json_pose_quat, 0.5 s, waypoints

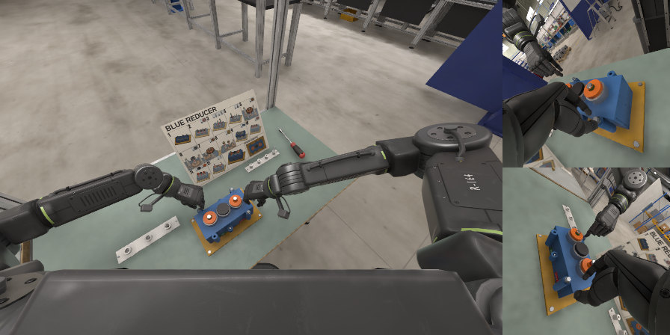R 342 -8 1005, -1 0 -100, 22 98 0, 12, tips 13 22 105, 13 57 106, 6 36 62, -8 34 55, -18 34 49. L 341 188 978, 0 -4 -100, 13 99 -4, 6, tips 13 -25 105, 14 -50 106, 5 -38 53, -9 -36 47, -18 -36 43. Base. Head 0 56. Camera 125 1 1550, 56 0 -83, 0 -100 0
{"right": {"position": [0.342, -0.008, 1.005], "rotation": [0.005, -0.111, -0.994, 0.002], "gripper": 0.012, "thumb": [0.013, 0.022, 0.105], "index": [0.013, 0.057, 0.106], "middle": [0.006, 0.036, 0.062], "ring": [-0.008, 0.034, 0.055], "little": [-0.018, 0.034, 0.049]}, "left": {"position": [0.341, 0.188, 0.978], "rotation": [0.001, -0.063, -0.998, 0.021], "gripper": 0.006, "thumb": [0.013, -0.025, 0.105], "index": [0.014, -0.050, 0.106], "middle": [0.005, -0.038, 0.053], "ring": [-0.009, -0.036, 0.047], "little": [-0.018, -0.036, 0.043]}, "base": [0.000, 0.000, 0.000], "head": [0.000, 0.976]}

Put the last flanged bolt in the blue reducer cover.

{"right": {"position": [0.425, -0.034, 1.000], "rotation": [-0.001, -0.326, -0.945, 0.001], "thumb": [0.012, 0.022, 0.105], "middle": [0.006, 0.037, 0.062], "ring": [-0.008, 0.034, 0.054]}, "left": {"position": [0.356, 0.216, 1.008], "rotation": [0.003, 0.129, -0.992, 0.016], "gripper": 0.010, "thumb": [0.013, -0.023, 0.105], "index": [0.013, -0.055, 0.106], "middle": [0.005, -0.036, 0.060], "ring": [-0.009, -0.034, 0.054], "little": [-0.018, -0.033, 0.049]}, "head": [-0.002, 0.976]}
